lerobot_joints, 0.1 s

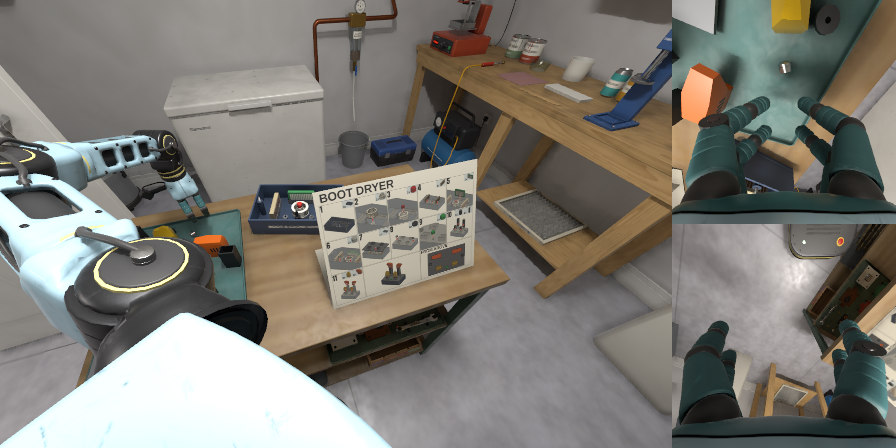R joints -11 131 25 120 -50 78 129, 382 -259 313, 0 0 -100, 0 100 0, 112, tips 19 -66 131, 19 66 131, -19 66 131, -19 -66 131. L joints 71 109 -97 72 -75 68 40, 214 707 87, 1 -1 -100, 17 99 -1, 28, tips 18 22 131, 19 -22 131, -19 -22 131, -19 21 131. Torso joints 709. Base. Head 42 48. Camera 110 54 607, 50 45 -74, 67 -74 0
{"right_j1.pos": -11.3, "right_j2.pos": 131.4, "right_j3.pos": 25.1, "right_j4.pos": 119.7, "right_j5.pos": -49.9, "right_j6.pos": 78.1, "right_j7.pos": 129.0, "right_grip.pos": 100, "right_thumb_x.pos": 18.6, "right_thumb_y.pos": -65.8, "right_thumb_z.pos": 131.2, "right_index_x.pos": 18.6, "right_index_y.pos": 65.7, "right_index_z.pos": 131.2, "right_middle_x.pos": -18.6, "right_middle_y.pos": 65.7, "right_middle_z.pos": 131.2, "right_ring_x.pos": -18.6, "right_ring_y.pos": -65.7, "right_ring_z.pos": 131.2, "left_j1.pos": 70.6, "left_j2.pos": 109.1, "left_j3.pos": -96.7, "left_j4.pos": 72.5, "left_j5.pos": -74.8, "left_j6.pos": 68.0, "left_j7.pos": 40.1, "left_grip.pos": 25, "left_thumb_x.pos": 18.4, "left_thumb_y.pos": 21.7, "left_thumb_z.pos": 131.2, "left_index_x.pos": 18.6, "left_index_y.pos": -22.2, "left_index_z.pos": 130.7, "left_middle_x.pos": -18.6, "left_middle_y.pos": -22.1, "left_middle_z.pos": 130.8, "left_ring_x.pos": -18.6, "left_ring_y.pos": 21.5, "left_ring_z.pos": 131.2, "t1.pos": 708.6, "forward.pos": 0.0, "left.pos": 0.0, "turn_left.pos": 0.0, "pan.pos": 42.1, "tilt.pos": 48.1}

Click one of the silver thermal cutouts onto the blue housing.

{"right_j1.pos": -11.3, "right_j2.pos": 131.4, "right_j3.pos": 25.1, "right_j4.pos": 119.7, "right_j5.pos": -49.9, "right_j6.pos": 78.1, "right_j7.pos": 128.9, "right_grip.pos": 100, "right_thumb_x.pos": 18.6, "right_thumb_y.pos": -65.8, "right_thumb_z.pos": 131.2, "right_index_x.pos": 18.6, "right_index_y.pos": 65.7, "right_index_z.pos": 131.2, "right_middle_x.pos": -18.6, "right_middle_y.pos": 65.7, "right_middle_z.pos": 131.2, "right_ring_x.pos": -18.6, "right_ring_y.pos": -65.7, "right_ring_z.pos": 131.2, "left_j1.pos": 70.3, "left_j2.pos": 109.0, "left_j3.pos": -98.3, "left_j4.pos": 70.2, "left_j5.pos": -73.7, "left_j6.pos": 67.4, "left_j7.pos": 36.7, "left_grip.pos": 25, "left_thumb_x.pos": 18.4, "left_thumb_y.pos": 21.2, "left_thumb_z.pos": 130.9, "left_index_x.pos": 18.6, "left_index_y.pos": -22.5, "left_index_z.pos": 130.8, "left_middle_x.pos": -18.6, "left_middle_y.pos": -22.5, "left_middle_z.pos": 130.9, "left_ring_x.pos": -18.6, "left_ring_y.pos": 21.8, "left_ring_z.pos": 131.2, "t1.pos": 708.5, "forward.pos": -0.1, "left.pos": 0.1, "turn_left.pos": 0.0, "pan.pos": 42.0, "tilt.pos": 48.1}
